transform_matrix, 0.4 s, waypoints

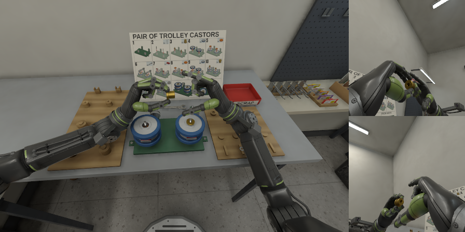R 436 -32 211, -7 100 1, 50 3 87, 71, tips 14 -12 123, 15 106 123, 6 43 77, -10 41 66, -22 39 60. L 433 27 213, 7 -100 5, -50 -7 -86, 20, tips 15 -25 124, 24 -59 126, 6 -61 125, -10 -43 56, -22 -42 51. Base. Head 0 48. Camera 101 1 489, 67 0 -75, 0 -100 0
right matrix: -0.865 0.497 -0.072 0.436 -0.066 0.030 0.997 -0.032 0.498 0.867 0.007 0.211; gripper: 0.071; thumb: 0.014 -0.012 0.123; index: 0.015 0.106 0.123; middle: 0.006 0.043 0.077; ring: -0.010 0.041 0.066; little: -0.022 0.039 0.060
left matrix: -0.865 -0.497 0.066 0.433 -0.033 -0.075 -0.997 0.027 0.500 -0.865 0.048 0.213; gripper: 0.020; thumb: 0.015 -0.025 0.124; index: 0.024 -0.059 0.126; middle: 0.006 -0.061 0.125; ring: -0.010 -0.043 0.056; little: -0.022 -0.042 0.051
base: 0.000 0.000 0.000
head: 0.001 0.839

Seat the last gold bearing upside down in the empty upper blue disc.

right matrix: -0.873 0.474 -0.111 0.429 -0.020 0.193 0.981 -0.055 0.487 0.859 -0.159 0.192; gripper: 0.047; thumb: 0.015 0.004 0.124; index: 0.015 0.084 0.116; middle: 0.006 0.043 0.075; ring: -0.010 0.040 0.065; little: -0.021 0.039 0.059
left matrix: -0.866 -0.498 0.044 0.429 -0.108 0.101 -0.989 0.035 0.488 -0.861 -0.141 0.207; gripper: 0.006; thumb: 0.016 -0.037 0.122; index: 0.023 -0.053 0.124; middle: 0.006 -0.057 0.123; ring: -0.010 -0.042 0.057; little: -0.021 -0.042 0.051
head: 0.004 0.837
